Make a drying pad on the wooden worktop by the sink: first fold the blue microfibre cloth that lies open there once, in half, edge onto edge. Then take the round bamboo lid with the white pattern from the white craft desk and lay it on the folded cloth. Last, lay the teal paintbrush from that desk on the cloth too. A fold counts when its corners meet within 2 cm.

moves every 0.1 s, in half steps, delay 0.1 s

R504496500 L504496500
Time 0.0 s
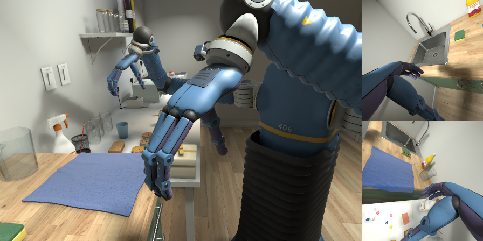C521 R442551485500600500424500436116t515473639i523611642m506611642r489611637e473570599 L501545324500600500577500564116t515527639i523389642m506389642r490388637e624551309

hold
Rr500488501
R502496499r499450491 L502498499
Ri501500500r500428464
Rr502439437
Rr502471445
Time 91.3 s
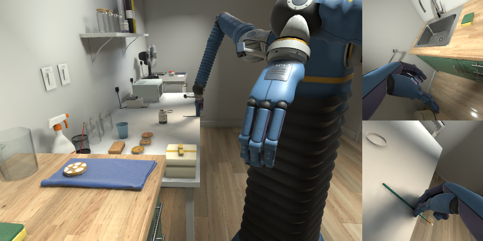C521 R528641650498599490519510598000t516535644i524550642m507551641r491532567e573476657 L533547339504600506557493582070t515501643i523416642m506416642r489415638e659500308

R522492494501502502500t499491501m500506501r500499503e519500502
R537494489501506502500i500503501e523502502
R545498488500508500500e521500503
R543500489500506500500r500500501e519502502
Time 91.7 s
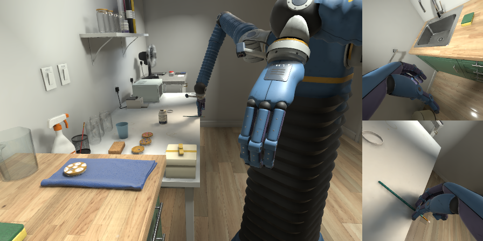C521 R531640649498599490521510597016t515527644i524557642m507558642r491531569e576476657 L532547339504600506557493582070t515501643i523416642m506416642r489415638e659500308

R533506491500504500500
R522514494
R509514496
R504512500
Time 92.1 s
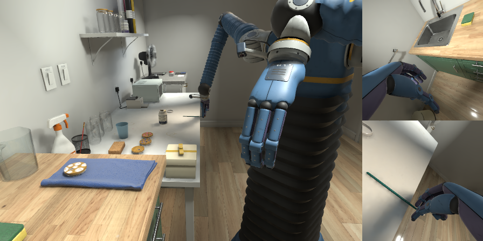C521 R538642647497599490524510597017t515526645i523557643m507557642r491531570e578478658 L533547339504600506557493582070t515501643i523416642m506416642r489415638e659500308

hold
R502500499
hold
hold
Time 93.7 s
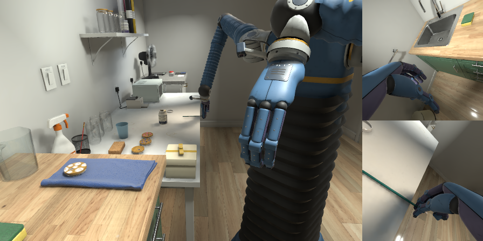C521 R538644647497599490524510597000t515537644i523547642m506546641r491531567e577478658 L533547339504600506557493582070t515501643i523416642m506416642r489415638e659500308

Rt501513498i498492497m500493497r500501496
hold
Rt501514498i498492497r500501497
Ri498491497m499493497r500501497
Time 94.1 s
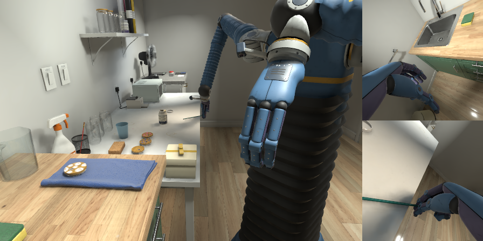C521 R538644647497599490524510597000t515537644i523546642m506545641r491533563e577478658 L533547339504600506557493582070t515501643i523416642m506416642r489415638e659500308

Rt501511499i499493498m500495498
R502498499500496500500t500503500i499498499m500498499r500499501
R500500500500492500500t500500499i499501500m501500500r500499502
R501500502500486500500t500500499m500501500
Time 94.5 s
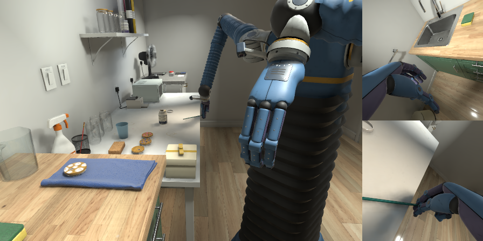C521 R538644647498599490521510597000t515536644i524546642m506545641r491532562e576478658 L533547339504600506557493582070t515501643i523416642m506416642r489415638e659500308

R501500502500482500500t500501500i500501500r500500502
R501502502498480501500t500498500i500502499m500503500r500499503e503502501
R501502502498480501500t500499500m500502500r500499505
R502500504500480500500t500496501i500505500m500505501r500499505
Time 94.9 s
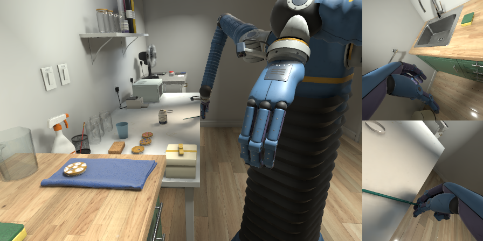C521 R538645647499599489510511599000t515535643i523548642m507547641r491532565e576478658 L532547339504600506557493582070t515501643i523416642m506416642r489415638e659500308

R499498503501478502500t500498500i500502500m500502500r500500504
R499496503501474502500t500495500i500504500m500505500r500500503
R499494503500472500500t500498500i500502500m500502500
R499494503500474500500t500494501i500505501m500505501
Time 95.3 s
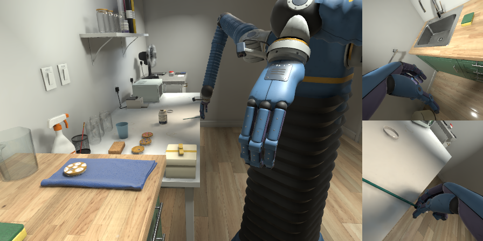C521 R537645648501599489490511599006t515532644i523552642m507552642r491531570e576477657 L533547339504600506557493582070t515501643i523416642m506416642r489415638e659500308

R499494503500476500500t500492501i500507501m500507501
R501492502500482500500t500492500i500508500m500508500
R503490501501486502500
R502490499501490502500e516498501
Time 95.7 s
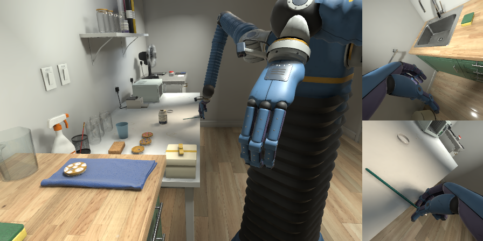C521 R537644648503599490476510597022t515523644i523560642m507560642r491531570e577475657 L533547339504600506557493582070t515501643i523416642m506416642r489415638e659500308

R502492499i501503500
R500494500498498501500i500501500
Ri500500501
Ri500499501
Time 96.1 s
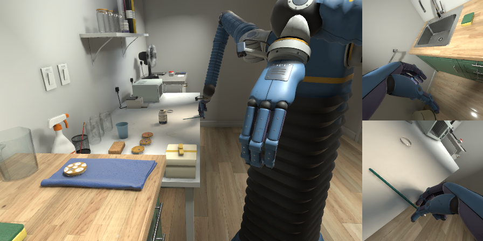C521 R537644648503599489474511596023t515523644i523561642m507561642r491531570e578475657 L533547339504600506557493582070t515501643i523416642m506416642r489415638e659500308

hold
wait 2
R503498501500496500500t500502500i501498500m500498500
R502498504t500504500i500495500m500495500
R502498504500496500500t500505500i500495500
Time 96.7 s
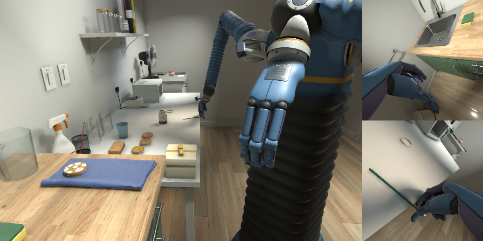C521 R537644648503599489473511596022t515524644i523560642m507561642r491531570e579474657 L533547339504600506557493582070t515501643i523416642m506416642r489415638e659500308

Rt500501500i500499500m500499500
Rt500505500i500498499m500499499r500500499
R502496499t501509500i499496499m500497499r500501497
Rt500502500i500496500m500497500r500500501
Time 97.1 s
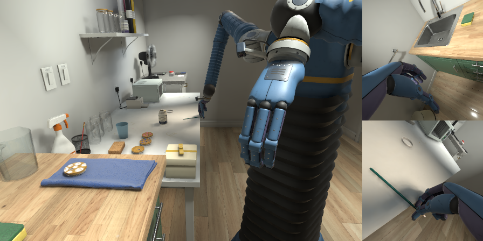C521 R537644649503599490471511595014t515528644i524556642m507557642r491531570e578474657 L533547339504600506557493582070t515501643i523416642m506416642r489415638e659500308

Rt500502499i500496500m500496501
Rt500497500i501501500m500496501
Rm500495500
Rm500495500
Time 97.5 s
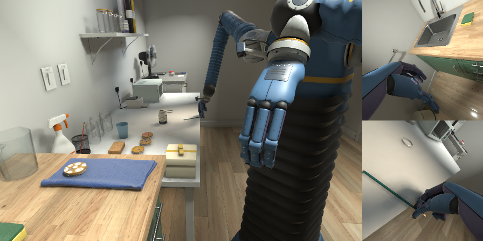C521 R537644649503599490471511595006t515531644i524552642m507552642r491531571e578474657 L533547339504600506557493582070t515501643i523416642m506416642r489415638e659500308

Rm500494500
Rt500502500i499499500m500499499r500500499
Rt500507500i499497499m499499498r500501497
Rt500512499i499495498m499498497r500500496
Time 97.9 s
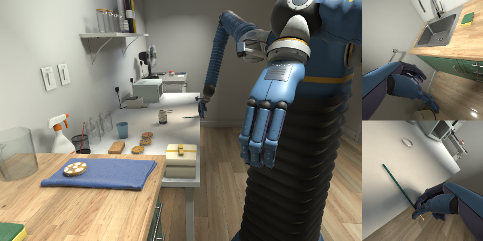C521 R537644649503599490471511595006t515530644i524554642m507547643r491531571e579474657 L533547339504600506557493582070t515501643i523416642m506416642r489415638e659500308

Rr500500496
Ri499495498m500495498r500500496
Ri499494498r500501496
Rm500494498r500501496
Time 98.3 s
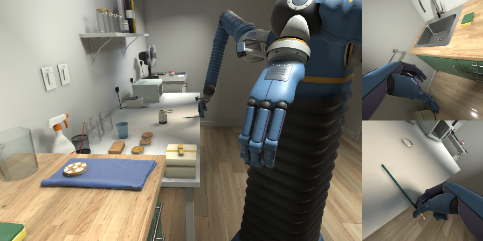C521 R537644649503599490471511595002t515533644i524552642m506549642r491532565e579474657 L533547339504600506557493582070t515501643i523416642m506416642r489415638e659500308

Rr500501497
Ri499496499r500501497
R502496499r500501497
R500486500
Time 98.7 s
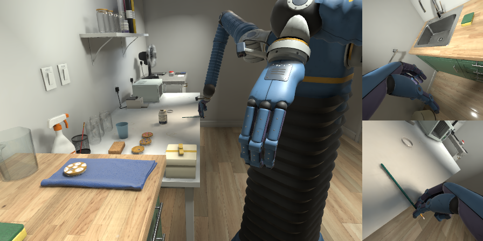C521 R537644649503599490471511595002t515533644i524552642m506548642r491533561e578474657 L533547339504600506557493582070t515501643i523416642m506416642r489415638e659500308

R497476499i499495498r500501498
R489460496
R479450492r499502499
R479454492
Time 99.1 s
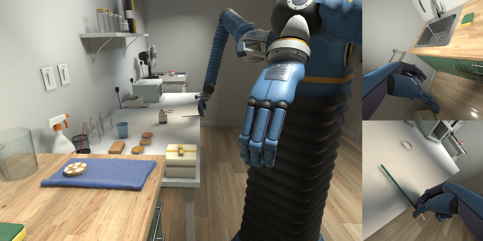C521 R536639649503599490471511595002t515533644i524551642m506548642r491534558e579470655 L533547339504600506557493582070t515501643i523416642m506416642r489415638e659500308

R482466495
R490480498
hold
hold
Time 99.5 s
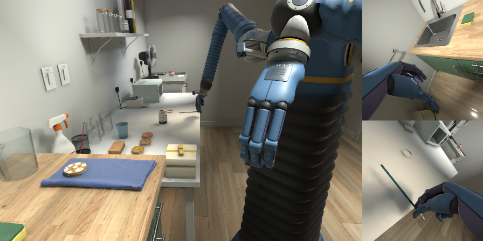C521 R532632648503599490471511595002t515533644i524551642m506548642r490536558e577464653 L532547339504600506557493582070t515501643i523416642m506416642r489415638e659500308

hold
R504496498
hold
hold
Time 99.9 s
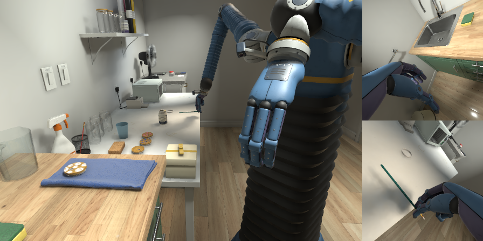C521 R532632647503599490471511595002t515533644i524551642m506548642r490536558e577464653 L533547339504600506557493582070t515501643i523416642m506416642r489415638e659500308

hold
hold
R497490493
R485478483500502500500
R466460465500504500500e487482491
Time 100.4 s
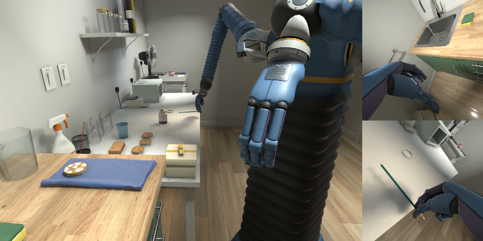C521 R531631646503599489471511595002t515533644i524551642m506548642r490536558e577463653 L533547339504600506557493582070t515501643i523416642m506416642r489415638e659500308

R451446450500504500500
R437434435500506500500
R428430425500506500500t502509500
R424432416500506500500e465482487
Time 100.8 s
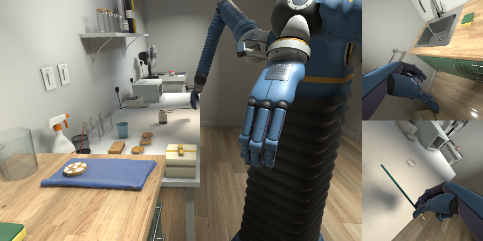C521 R517618633503599490476511596002t515533644i524551642m506548642r490536558e571455648 L533547339504600506557493582070t515501643i523416642m506416642r489415638e659500308

R422438413500506500500e466496494
R421442411499506503500e461506496
R422446408499506503500e452516496
R424448407500506500500e449524499
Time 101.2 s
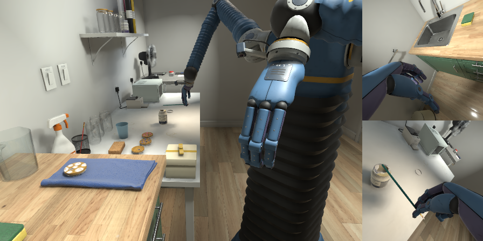C521 R503608617502599490479510597002t516533644i524551642m506548642r490536558e565455647 L533547339504600506557493582070t515501643i523416642m506416642r489415638e659500308

R426452402500506500500e442536503
R429456399498506501500e435546502
R433458394498506501500e428554500
R436464391e417564497
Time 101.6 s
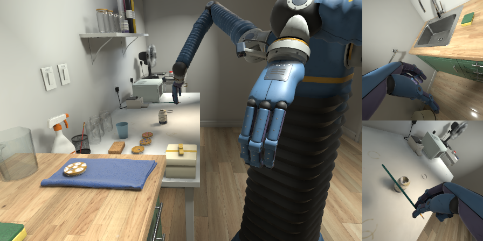C521 R487598596502599490484510598002t516533644i524551642m506548642r490536558e554461647 L532547339504600506557493582070t515501643i523416642m506416642r489415638e659500308

R437466388500504500500e409572494
R438466385500506500500e401580486
R440466385t500509499m500496498e400586480
R443470386498504501500e398592470
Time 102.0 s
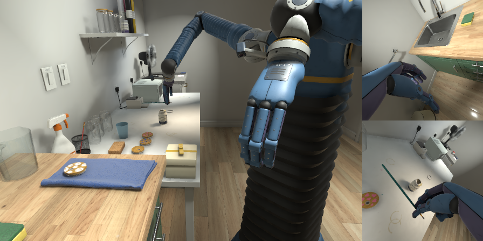C521 R474592573502599490488510599002t516533644i524551642m506548642r490536558e536475646 L532547339504600506557493582070t515501643i523416642m506416642r489415638e659500308

R448474383498506501500e394600461
R453478379e391608451
R458482376501504502500
R464486374501504502500
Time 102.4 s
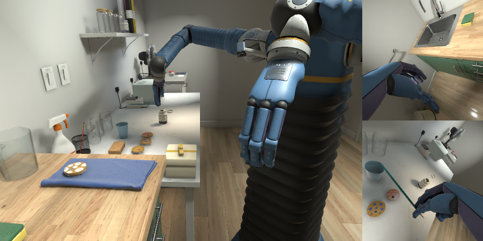C521 R462586545501599489491511599002t515533644i524551642m507548642r490536558e509501635 L533547339504600506557493582070t515501643i523416642m506416642r489415638e659500308

R468486378500504500500
R479490417500504500500
R491494458
R499494483
